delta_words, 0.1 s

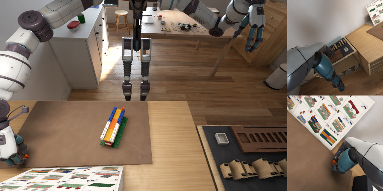R -521 709 226, 0 100 0, 30 0 -95, 8, tips 21 38 153, 23 78 155, 9 54 93. L 552 336 721, 0 100 0, -6 0 100, 119, tips 21 13 152, 30 -130 154, 6 -130 154. Base. Camera 748, 4 74 67, 100 -6 0

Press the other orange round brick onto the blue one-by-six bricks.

R right 1 down 4 tipaway 0 open 1t500500500i500500500m500500500 L right 0 B500500500
